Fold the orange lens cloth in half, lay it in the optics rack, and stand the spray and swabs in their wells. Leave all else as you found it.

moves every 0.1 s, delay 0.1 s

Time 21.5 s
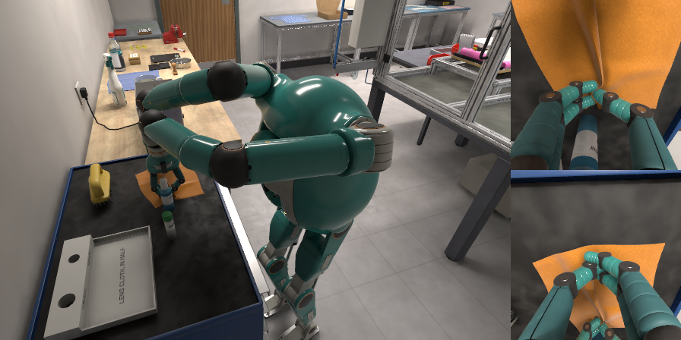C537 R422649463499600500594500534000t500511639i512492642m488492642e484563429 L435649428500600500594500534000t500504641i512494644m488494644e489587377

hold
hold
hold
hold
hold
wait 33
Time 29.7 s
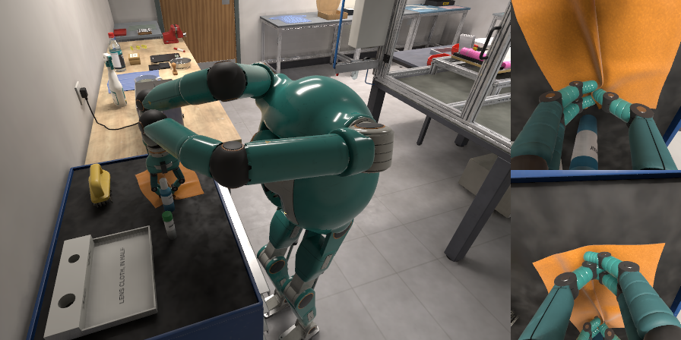C537 R422649463499600500594500534000t500511639i512492642m488492642e484563429 L435649428500600500594500534000t500504641i512494644m488494644e489587377

hold
hold
hold
hold
hold
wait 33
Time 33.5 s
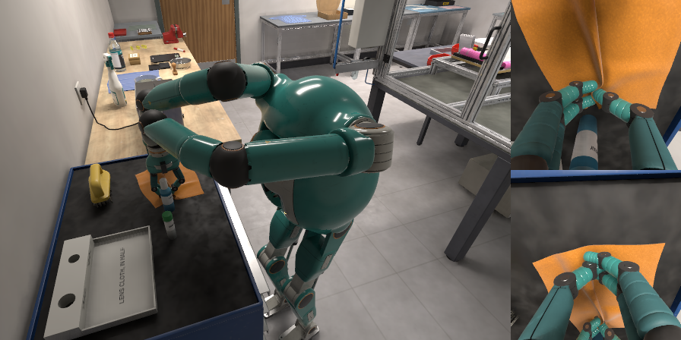C537 R422649463499600500594500534000t500511639i512492642m488492642e484563429 L435649428500600500594500534000t500504641i512494644m488494644e489587377

hold
R500498500t500514490
R500496500t500512493i500489493m500489493 Lt500482489i500515492m500516492
R500495500t500497500i500504500m500504500 Lt500496498i500504498m500504498
R500496500t500488505i500510504m500510504 Lt500509503i500493502m500494502
R500497500t500477506i500519504m500519504 Lt500517504i500486502m500487502
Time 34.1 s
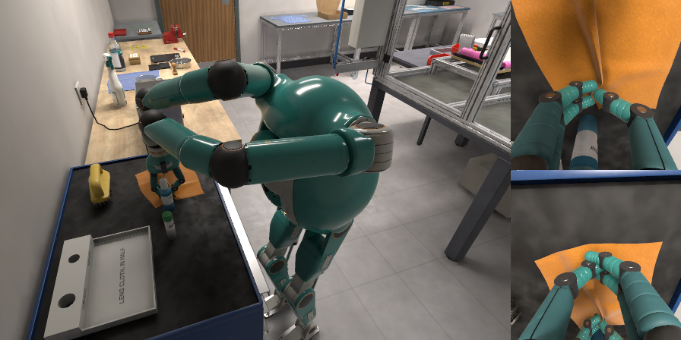C537 R422647463499600500594501534000t500510639i512494642m488494642e484563429 L435649428500600500594500534000t500505642i512493644m488493645e489587377

Rt500482508i500511504m500511504 Lt500514504i500489502m500489502
Rt500478506i500518504m500518504 Lt500516502i500482502m500481502
Rt500470508i500525505m500525505 Lt500514501i500485501m500483501
Rt500469508i500524505m500524505 Lt500513501i500486501m500485501
Rt500474509i500523506m500523506 Lm500490501
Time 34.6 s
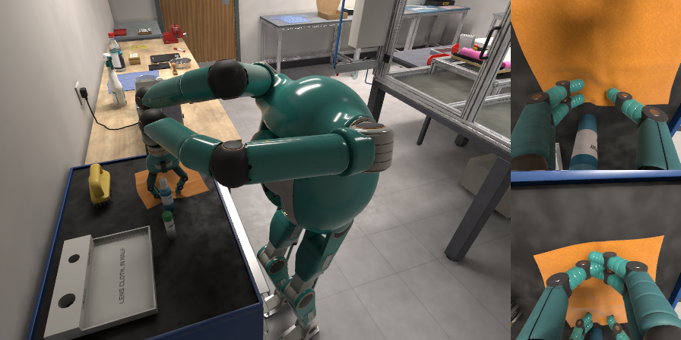C537 R422646463499600500594500534000t500502638i512500641m488500641e484562429 L435649429500600500594500534033t500526645i512475646m488475646e489587377

Rt500479505i500518504m500519504 Lt500503500i500495500m500495500
Lt500490498i500507499m500507499
Rm500504500 Lt500479493i500516496m500516496
Ri500502500 Lt500470488i500524493m500524493
Lt500479491
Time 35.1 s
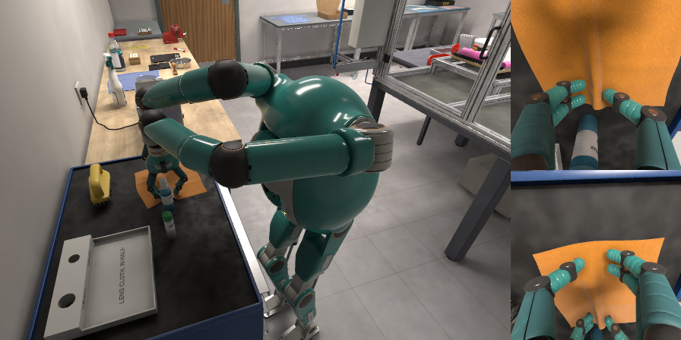C537 R422647463500600500594500534030t500476645i512523647m488523647e484563429 L435649428500600500594500534014t500514641i512482644m488482644e489587377

Rt500496500i500504500m500504500 Lt500519507i500487504m500487504
Rt500495500i500505500m500505500 Lt500530510i500478506m500478506
Lt500528508i500479505m500480505
Lt500513502m500488502
Lt500507501i500493501m500494501
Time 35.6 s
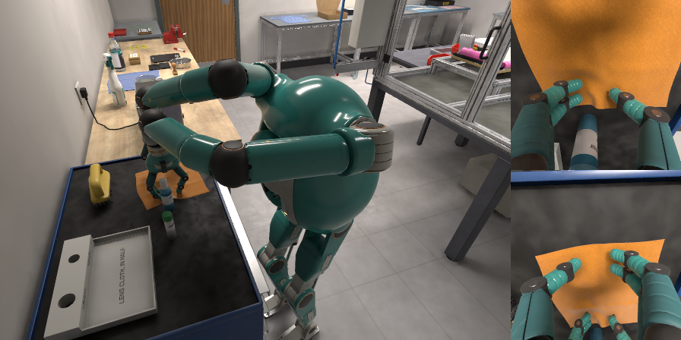C537 R422646463499600500594500534040t500471645i512528647m488528647e484562429 L435648429500600500594500534039t500529646i512473646m488472646e489587377

hold
Rt500496500i500504500m500504500 Lt500508500i500491501m500492501
Rt500495500i500505500m500505500 Lt500509500i500490501m500491501
Lt500508500
Lt500502500i500493500m500494500
L499503499500500500500t500495500i500502500m500503500
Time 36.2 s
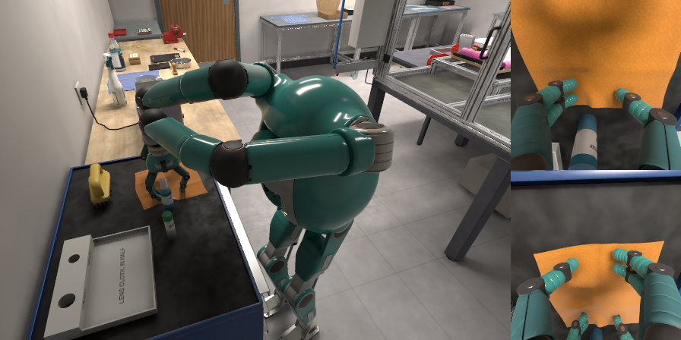C537 R422646463499600500594500534048t500467645i512532647m488532647e484562429 L435648429500600500594500534055t500538646i512466647m488466647e489587377

Lt500486497i500511498m500511498
Lt500477494i500519496m500519496
Lt500477493i500520495m500520495
Rt500496500i500504500m500504500 Lt500486496i500513497m500512497
Rt500495500i500505500m500505500 L501499500t500500501i500501501m500501501
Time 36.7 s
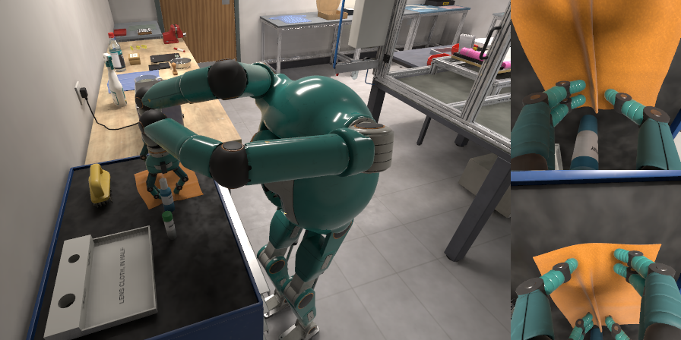C537 R422647463500600500594500534050t500466645i512533647m488533647e484563429 L435649428500600500594500534018t500517641i512481643m488481643e489587377

Rt500496500i500504500m500504500 L500498500t500510504i500492503m500492503
Rt500493500i500508500m500508500 L500496500t500524506i500479504m500479504
Rt500496500i500504500m500504500 L500496500t500512504i500490503m500490503
Rt500490500i500510500m500510500 L500496500t500513502i500488501m500488501
Rt500496500i500504500m500504500 L500497500t500504500i500496500m500496500
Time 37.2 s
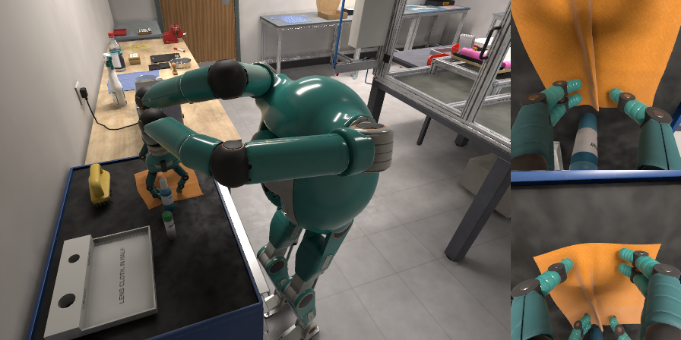C537 R422646463499600500594500534065t500458645i512541647m488541647e484562429 L435648428500600500594500533042t500530645i512471646m488471646e489587377

Rt500490500i500510500m500510500 L500498500t500512500i500488500m500488500
Rt500493500 Lt500517500i500482500m500483500
Lt500517500i500483500m500483500
Li500489500
hold
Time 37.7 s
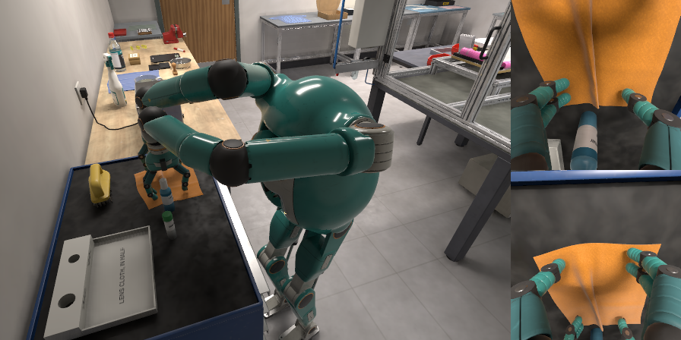C537 R422646463499600500594500534087t500447645i512551647m488551647e484562429 L435647429500600500594500534078t500548646i512453647m488453647e489586377

hold
hold
Lm500499500
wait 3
R500501498
R500502496500500499500
R501503495
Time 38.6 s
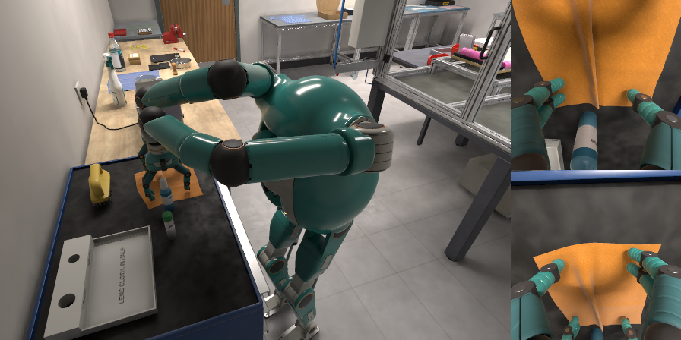C537 R422647463499600500594500534088t500447645i512552647m488552647e484563429 L435647428500600500594500534087t500553645i512449647m488448647e489586377

R501504496500500499500
R500504498
R500503500
hold
hold
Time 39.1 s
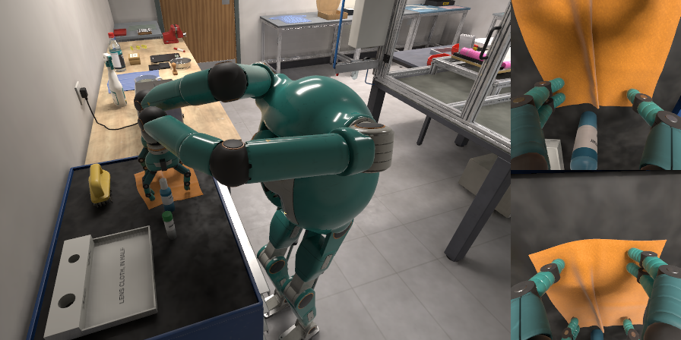C537 R422648461501600500594499534088t500447645i512552647m488552647e484564429 L435647428500600500594500534087t500553645i512449647m488448647e489586377

Rt500502500i500498500m500498500
hold
Rt500503500i500497500m500496500
Rt500506500
Rt500514500i500492500m500492500
Rt500521498i500485499m500486499
Rt500522497i500483499m500484499
Rt500518496i500483498m500484498
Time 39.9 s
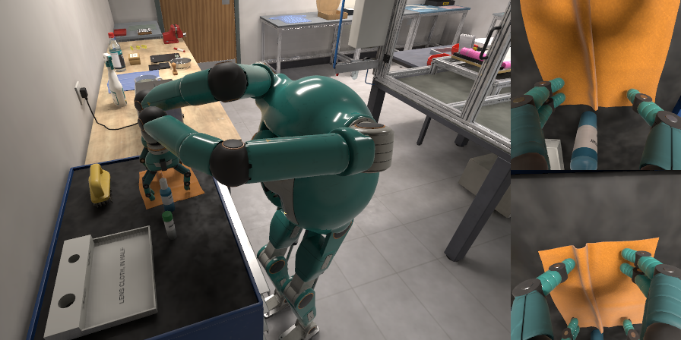C537 R422648461501600500594499534057t500466645i512540646m488539646e484564429 L435647428500600500594500534087t500553645i512449647m488448647e489586377

Rt500510498m500489499
Rt500499501i500498500m500498500
Rt500485503i500510501m500509501
Rt500478503i500516501m500516501
Rt500482502i500513501
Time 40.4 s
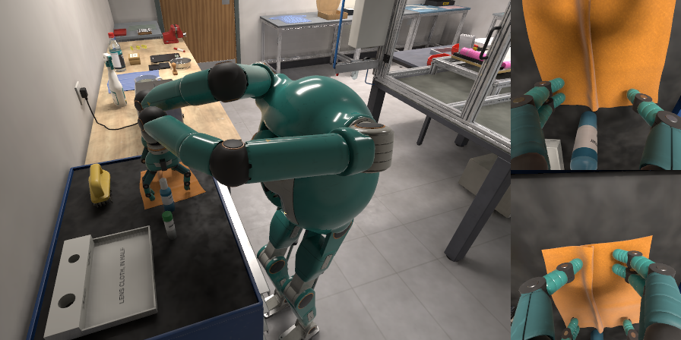C537 R422648461501600500594499534047t500469644i512534646m488533646e484564429 L435647428500600500594500534087t500553645i512449647m488448647e489586377

hold
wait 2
Rt500501500i500499500m500499501
Rt500504500i500497500m500496501
Rt500508499i500494500m500493500
Rt500510499i500493499m500492499
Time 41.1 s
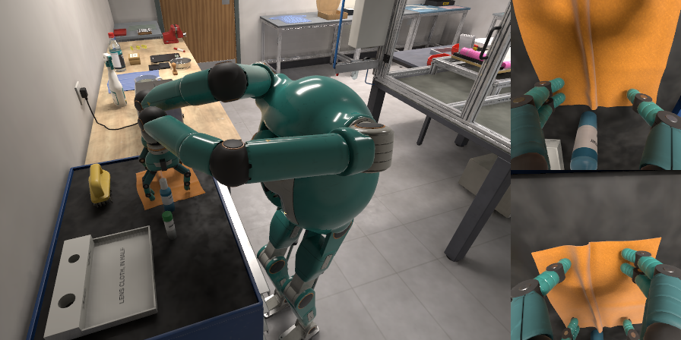C537 R422648461501600500594499534069t500457646i512542647m488542647e484564429 L435647428500600500594500534087t500553645i512449647m488448647e489586377

Ri500493499m500493499
Rt500505500i500494500m500495500
hold
Rt500500501i500499500m500499500
Rt500496500i500503500m500503500
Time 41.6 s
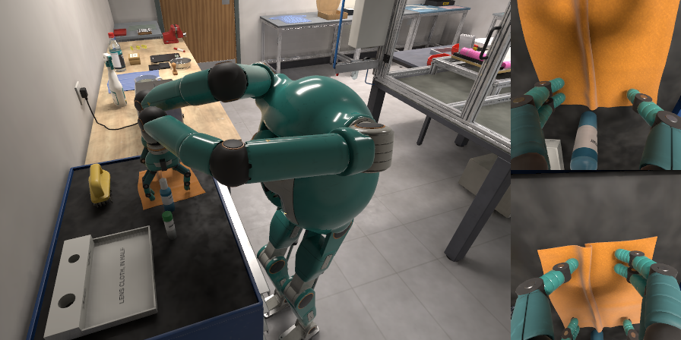C537 R422648461501600500594499534049t500467645i512533646m488533646e484564429 L435647428500600500594500534087t500553645i512449647m488448647e489586377

Rt500494500i500505500m500505500
Rt500494500
hold
Rt500501500i500499500m500499500
Rt500504500i500498500m500498500
Rt500508499i500494500m500494500
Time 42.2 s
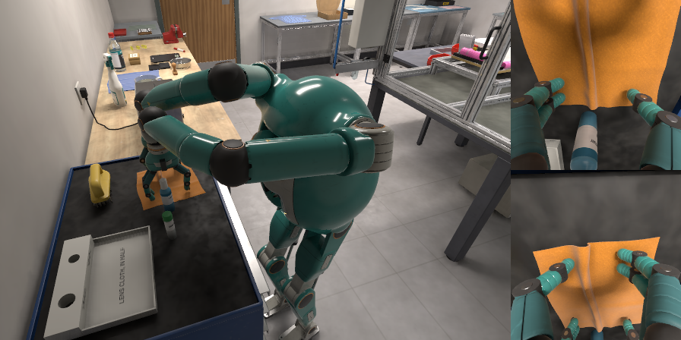C537 R422648461501600500594499534059t500461645i512537646m488537646e484564429 L435647428500600500594500534087t500553645i512449647m488448647e489586377

Rt500512498i500491499m500491499
Rt500511498i500491499m500491499
Rt500507499i500493499m500493499
Rt500503500i500496500m500496500
Rt500500501
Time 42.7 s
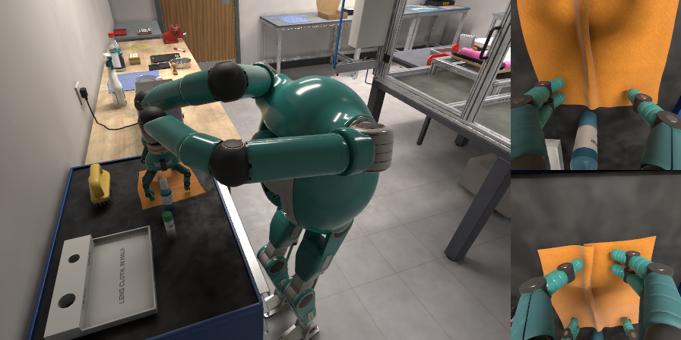C537 R422648461501600500594499534035t500475643i512527645m488527645e484564429 L435647428500600500594500534087t500553645i512449647m488448647e489586377

Ri500499501m500499501
Rt500499501
hold
Lt500499500
R500501500 L501502500t500495500i500502500m500503500
L502503500t500497500
L502503499500500501500t500495500i500504500m500504500
L502503499t500487500i500510500m500510500
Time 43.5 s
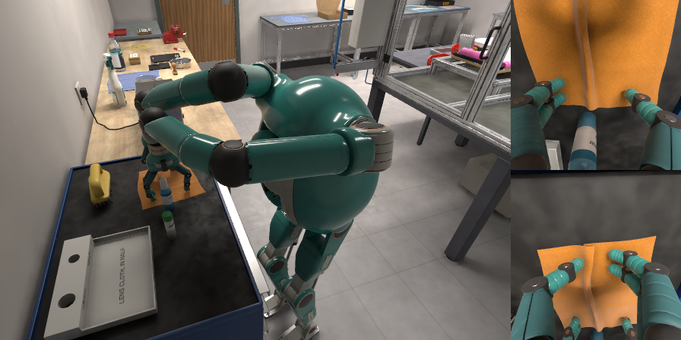C537 R422648461501600500594499534034t500474645i512525646m488525646e484564429 L435648429500600500594500533082t500550645i512450647m488450647e489586376

Rt500497501i500503501m500503501 L502504500t500499500i500502500m500502500
Rt500496501 Lt500494500i500507500m500507500
Rt500487500i500513500m500513500 L500503500t500508500i500496500m500496500
Rt500487500i500513500m500513500 Lt500508500
Rt500488500i500513500m500513500 Lt500509500i500495500m500495500
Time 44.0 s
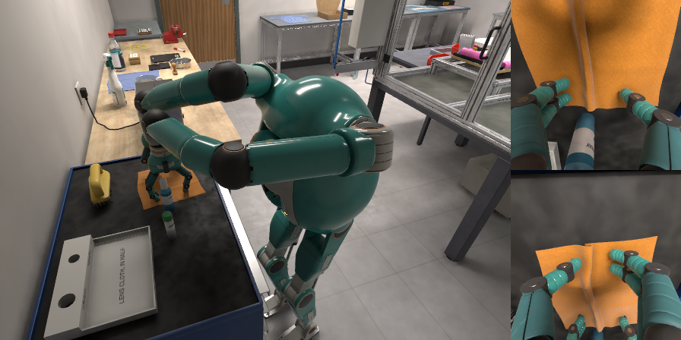C537 R422648461501600500594499534042t500469645i512529647m488529647e484564429 L436648428499600500594501534070t500543645i512456647m488457647e489587375

Rt500492500i500509500m500509500 L500502500t500506500i500496500m500496500
hold
Rt500494500i500507499m500507499 Lt500504500i500495500m500495500
R500501500
Rt500494500i500507500m500507500 Lt500506500i500494500m500493500
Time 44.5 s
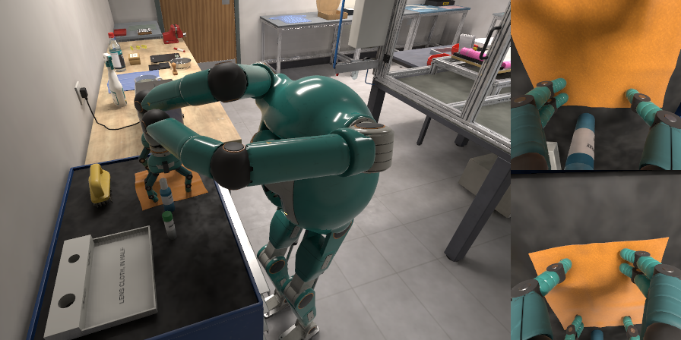C537 R422648461501600500594499534068t500457645i512542646m488542646e484564429 L436649428499600500594501534083t500552646i512451647m488452647e489587375

Rt500495500i500502500m500502500 Li500495499m500493499
Ri500498501m500498501 Lm500493499
Rt500504500i500496500m500496500 Lt500502499m500494499
Rt500512500i500492500m500492500 Li500502500m500501500
Rt500519499i500488500m500488500 Lt500499500
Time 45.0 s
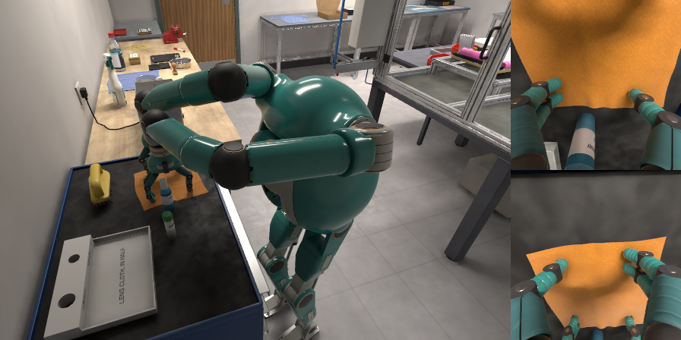C537 R423649461501600500594499534076t500452645i512545646m488545646e484564429 L436649428499600500594501534094t500556645i512445646m488445646e489587375

Rt500517498i500488499m500489499 Lt500501500i500500501m500501501
Rt500506499i500496500m500496500 Li500500501
Rt500491501i500506501m500505501 Lm500500501
Rt500483502i500512501m500511501 Lm500501500
Ri500512500m500511500 Lt500500501m500501500
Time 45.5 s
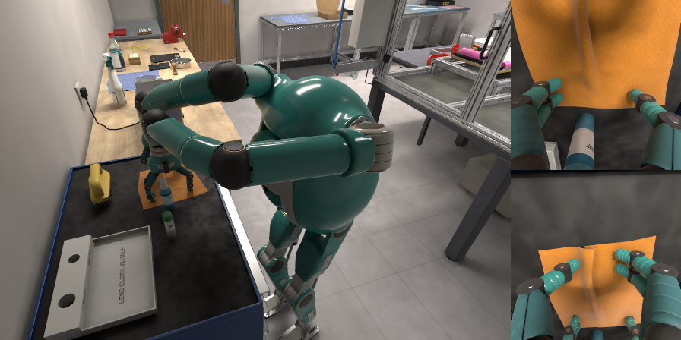C537 R423649461501600500594499534051t500467644i512535646m488536646e484564429 L436649428499600500594501534094t500557645i512446647m488445647e489587375

Rt500490500i500510500m500509500 Lt500499501
Rt500494500i500507500m500506500
Rt500495500i500502500m500502500
Rt500494500i500503500m500503500 Lt500501500i500497500m500498500
hold
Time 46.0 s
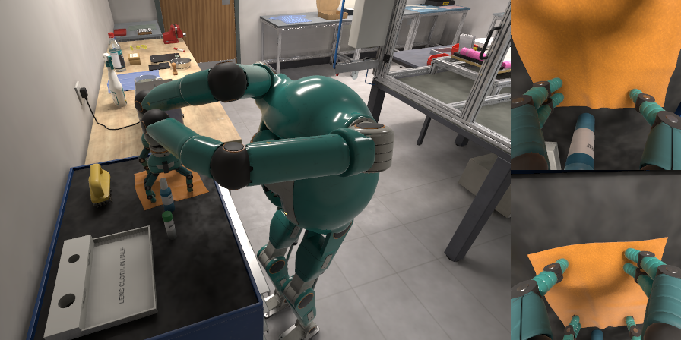C537 R422648461501600500594499534079t500452646i512548646m488547647e484564429 L436649428499600500594501534093t500557646i512446647m488446647e489587375

Rt500493499i500506500m500505500 Lt500503500i500495500m500496500
Rt500494499m500506500 Li500495500m500496500
Rt500498500i500505500 Lt500503500i500496499
Rt500502501 Lt500503500i500497499m500497500
Rt500501501i500503500m500504500 Lt500505499i500496499m500496499
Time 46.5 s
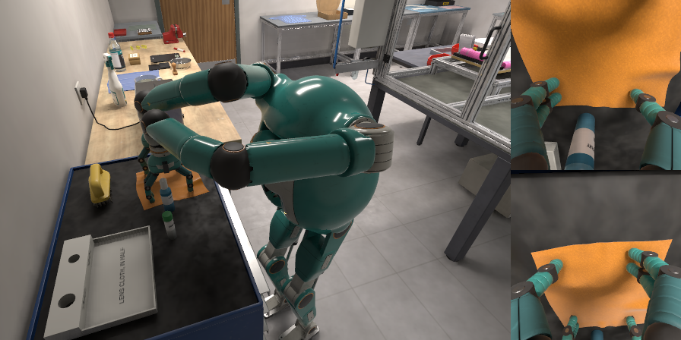C537 R423649461501600500594499534091t500444645i512553646m488552647e484564429 L436649428499600500594501534099t500558646i512441647m488442647e489587375

Rt500501500 Li500499500
Rt500499500i500504500m500504500 Lt500506499i500498500m500495499
Rt500498500 Lm500496500
Lt500504500m500499501
Rt500498500
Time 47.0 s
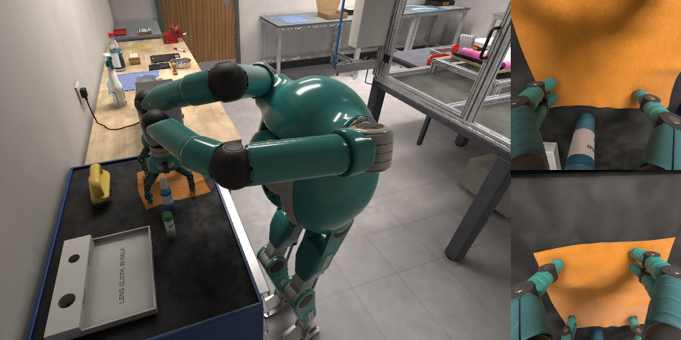C537 R422649461501600500594499534094t500445646i512556647m488556647e484564429 L436649428499600500594501534110t500564645i512438646m488437646e489587375

Rt500498500i500499500m500499500 Lt500501500m500502500
Ri500498500m500498500
Rt500503500
Rt500507501i500496501m500496501 Lt500499500
Rt500510501i500494501m500494501
Rt500508500 Lt500498501
Rt500504500i500497500m500497500
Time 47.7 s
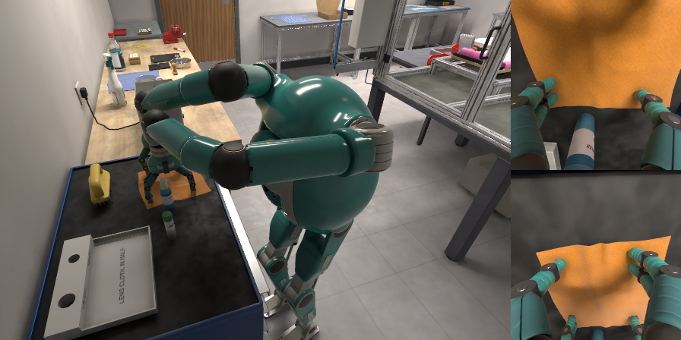C537 R422648461500600500594499534085t500450646i512553647m488553647e484564429 L436649428499600500594501534110t500565645i512438646m488438646e489587375

Rt500501500i500499500m500499500 Lt500498501
Rt500499500 Lt500497501
hold
Rt500497500i500502500m500501500 Lt500497501
Rt500493500i500504500m500504500 Lt500497501
Rt500490499i500506499m500506499
Rt500491499i500505499m500506499 Lt500496500
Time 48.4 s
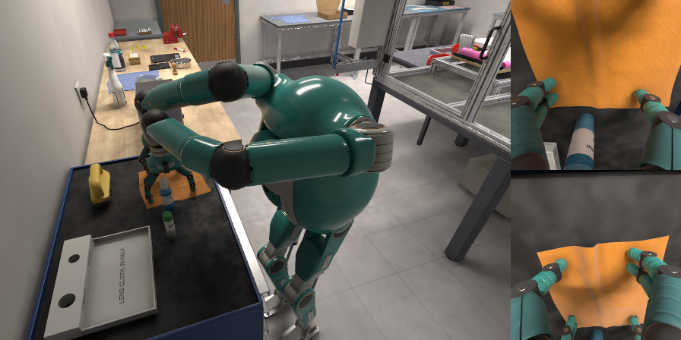C537 R423648461501600500594499534086t500449646i512553647m488552647e484564429 L436649428499600500594500533109t500564646i512438646m488438646e489587375

Rt500494499i500504499 L499501500499500501500
Rt500496500i500503500m500503500
Rt500497500 Lt500498501
Rm500500501
Ri500502500m500499500
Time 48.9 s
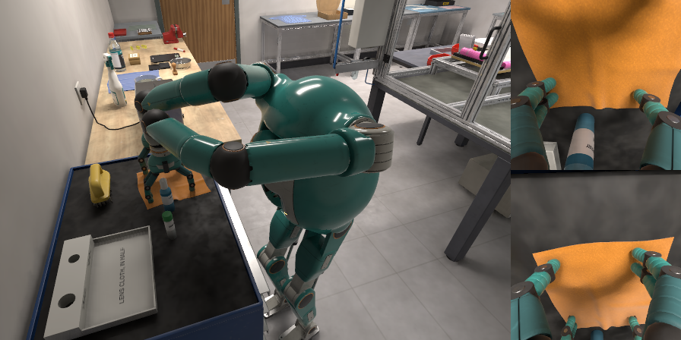C537 R423649461501600500594499534101t500440645i512558647m488559647e484564429 L436649428499600500594501533107t500563645i512438646m488438646e489587376

Rt500497500i500504500m500501500
Rm500502500
R500501500t500495499i500506499m500504499
Ri500503500m500504500
Ri500501500m500504500
R499501500m500502500 Lt500499500
Rt500496500i500502500m500503500
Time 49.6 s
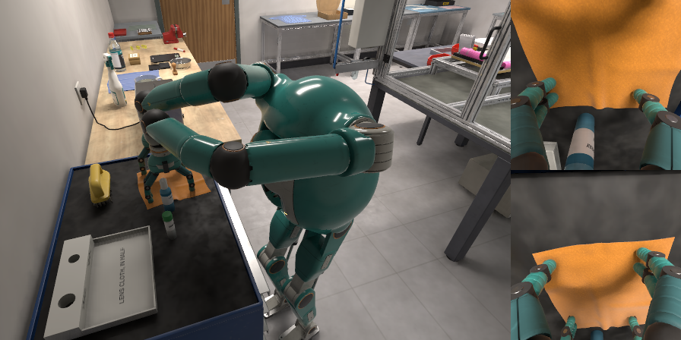C537 R423649461501600500594499534111t500435645i512564647m488562647e484564429 L436649428499600500594501533107t500562646i512438646m488438646e489587376

R500501500t500497501m500503500
Rm500503500
Rt500500501
Rt500499500i500503500m500504499
hold
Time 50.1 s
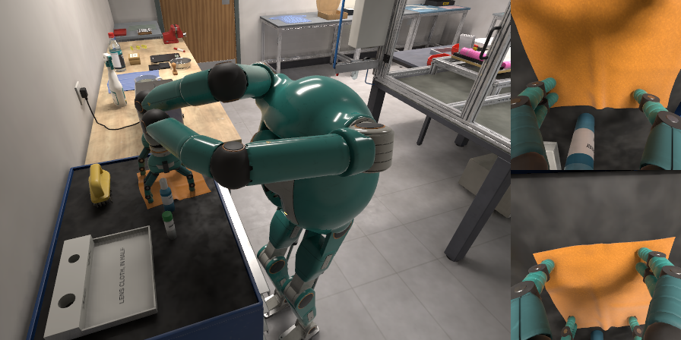C537 R423649461501600500594499534117t500432645i512565647m488566647e484564429 L436649428499600500594501533107t500563646i512438646m488438646e489587376

Rm500502500
Rm500499500
Rt500499500 Lt500499500
R500499500 L500499500t500499500
R500497500t500504500i500496500m500495500 L501497500t500496500i500505500m500505500
R501495501t500505500i500495500m500494500 L502495500t500495500i500506500m500506500
R503495501t500509500i500491500m500491500 L503495500t500492500i500509500m500509500
R504498501t500510500i500488500m500487500 L503497500t500491500i500513500m500512500
